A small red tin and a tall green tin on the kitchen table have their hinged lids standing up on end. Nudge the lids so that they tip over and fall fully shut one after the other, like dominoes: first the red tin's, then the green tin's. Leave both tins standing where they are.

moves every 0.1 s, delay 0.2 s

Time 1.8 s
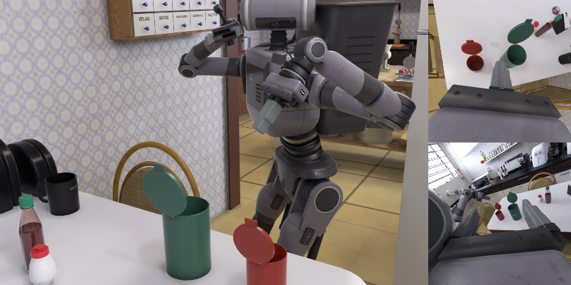C518 R504527624480506402406526521094e472563720 L520575479448579467437491577000e607569517

L488526456504488489500
L488527456504489490500
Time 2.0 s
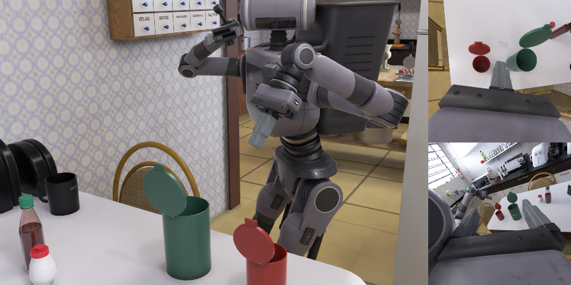C518 R504527624480506402406526521094e472563720 L518581469459584465429494570000e600566513

L488528456503490490500
L487526458502491491500
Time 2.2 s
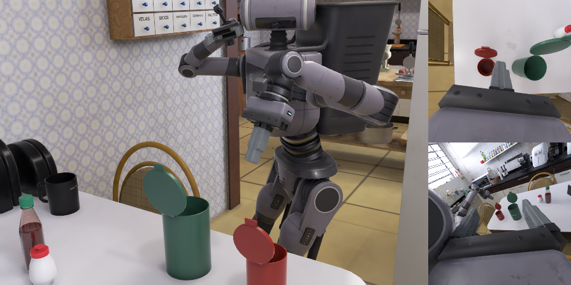C518 R504527624480506402406526521094e472563720 L515587459469588465423498564000e592564510

L487525461502492493500
L490521469502494495500
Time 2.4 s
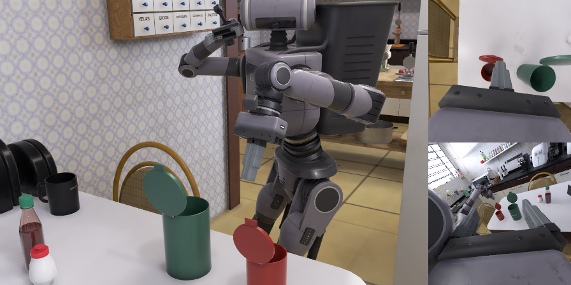C518 R504527624480506402406526521094e472563720 L512593450478591465419503559000e582563508

L493516478501496497500
L495509487500498498500
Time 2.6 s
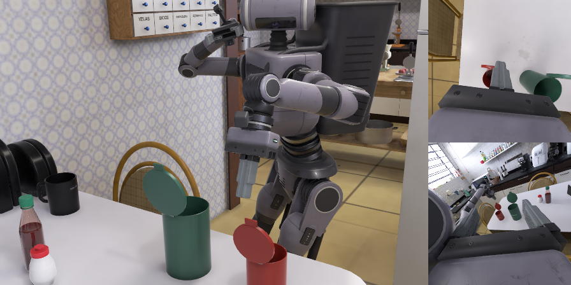C518 R504527624480506402406526521094e472563720 L510598443483593466417505555000e574563507

hold
L499500499
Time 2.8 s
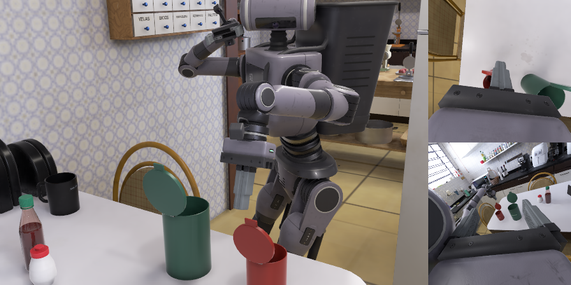C518 R504527624480506402406526521094e472563720 L509600440486593466416506554000e570563506

hold
hold
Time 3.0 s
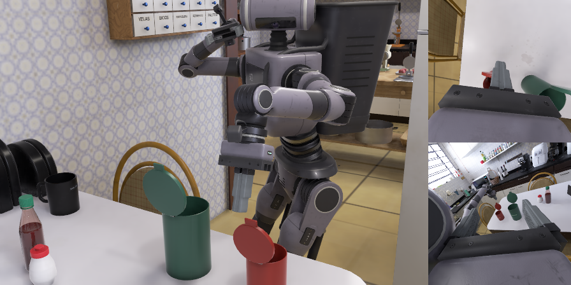C518 R504527624480506402406526521094e472563720 L509600440486593466416507554000e569563506

L500507499
L501518499
L503527501
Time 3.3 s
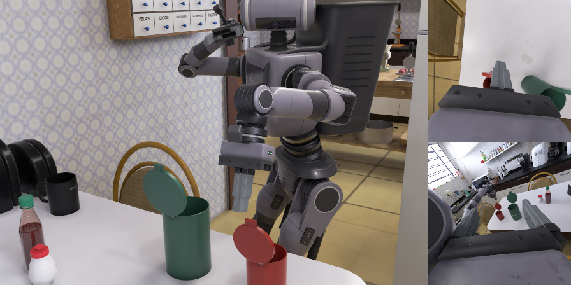C518 R504527624480506402406526521094e472563720 L509600440486593466416507554000e569563506

L507531506501500500500
L512524515501500499500
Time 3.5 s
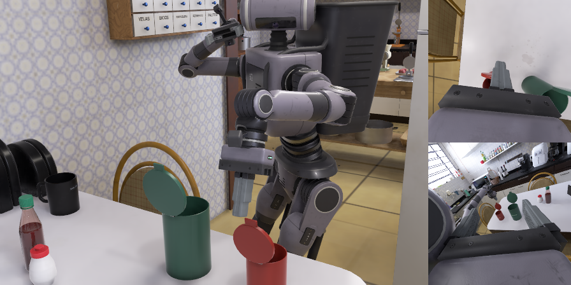C518 R504527624480506402406526521094e472563720 L509605439486593466416507554000e571564506

L517513524501499499500
L519507529
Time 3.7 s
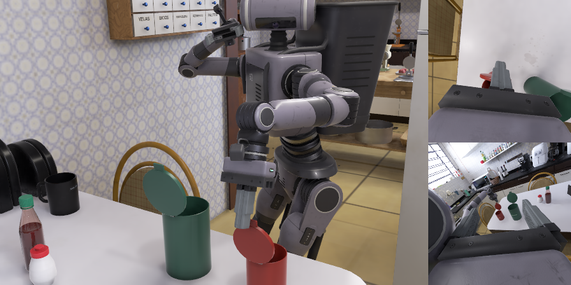C518 R504527624480506402406526521094e472563720 L512612441486593466416507554000e576564507

L519506530501500499500
L519510529e529499507
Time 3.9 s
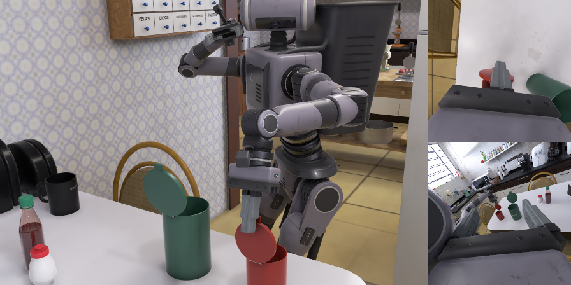C518 R504527624480506402406526521094e472563720 L516614447487593466415507553000e584563508

L518516527502500499500e526501507
L514521522
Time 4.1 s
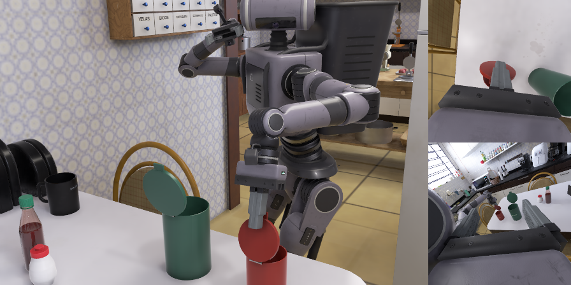C518 R504527624480506402406526521094e472563720 L520616453488593466416508553000e590563509

L510525517
L508524511501500499500
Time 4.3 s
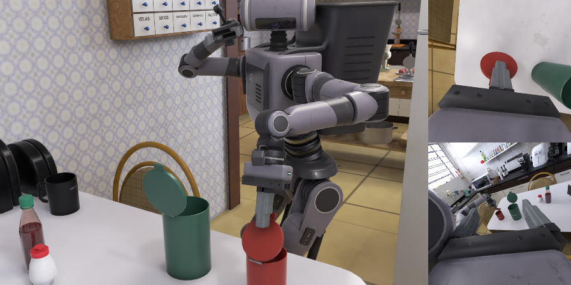C518 R504527624480506402406526521094e472563720 L524619459488594467416507553000e595563511

L505520507
L502516504
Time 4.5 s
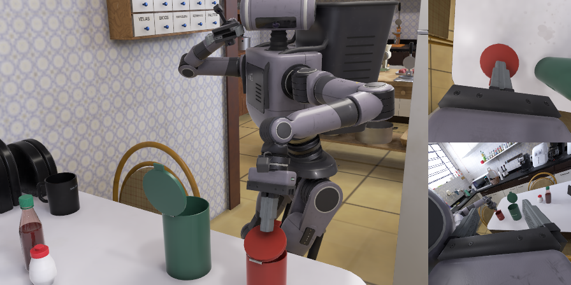C518 R504527624480506402406526521094e472563720 L526625462488594468416508553000e596563512

L501513502
L500508500
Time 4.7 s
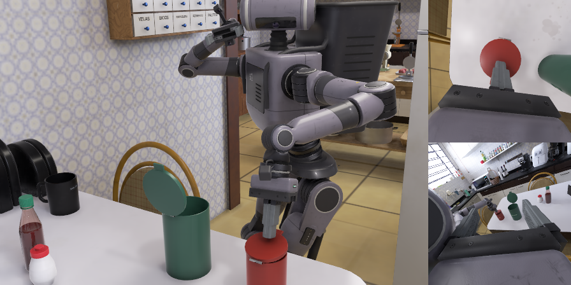C518 R504527624480506402406526521094e472563720 L527629463489594468416508553000e596562512

L500504500
hold
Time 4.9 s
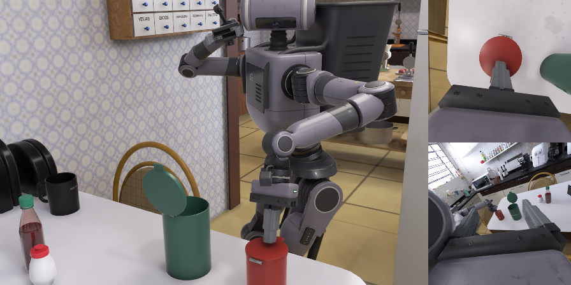C518 R504527624480506402406526521094e472563720 L527631464488594468416508553000e596562512

hold
L499502500
L494495499
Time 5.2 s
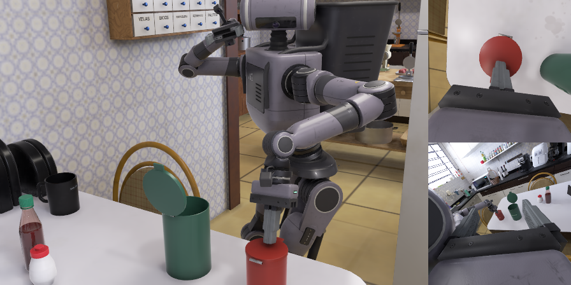C518 R504527624480506402406526521094e472563720 L527631464488594468416508553000e596562512

L488485498
L480473496
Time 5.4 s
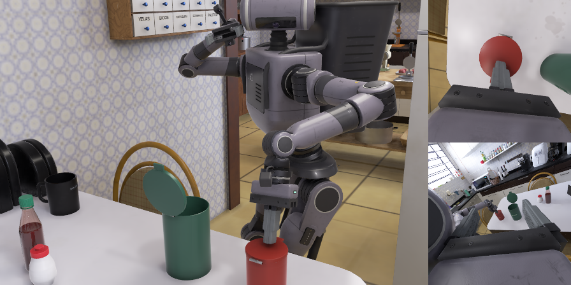C518 R504528624480506402406526521094e472563720 L526630464489594468416508553000e596562511

L473465494500500501500
L468462491500501502500
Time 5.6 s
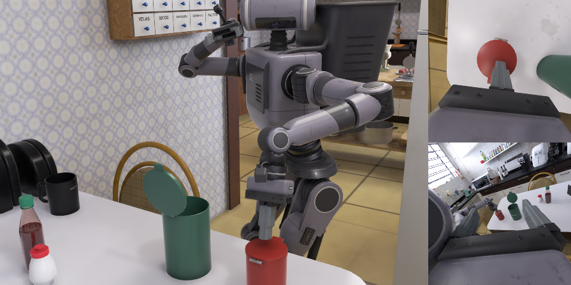C518 R504527624480506402406526521094e472563720 L522625463488594468416508553000e593563510

L466462490500501502500
L465463490501501502500
